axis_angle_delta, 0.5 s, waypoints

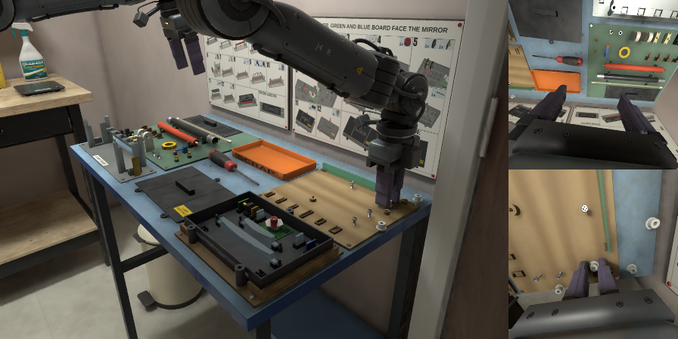R 458 -322 18, 0 0 -100, 100 0 0, 21. L 323 170 235, 19 -2 -98, 12 99 0, 94. Base. Camera -147 -679 385, 56 72 -41, 78 -62 -3

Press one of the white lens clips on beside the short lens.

right position: 0.1 0.0 -0.3; rotation: -0.22 -0.95 0.21 0.1; gripper: 0.0
left position: 0.0 0.0 0.0
